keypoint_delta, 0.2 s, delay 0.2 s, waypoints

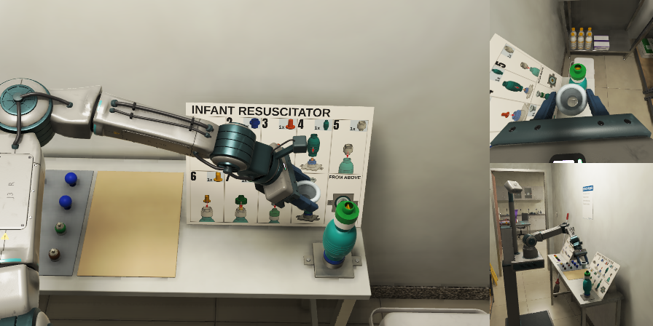R 156 930 686, 67 73 12, 16 1 -99, 57. Camera 1188, 3 77 63, 100 -4 0

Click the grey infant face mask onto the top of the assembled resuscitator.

R533478496506500483498500501
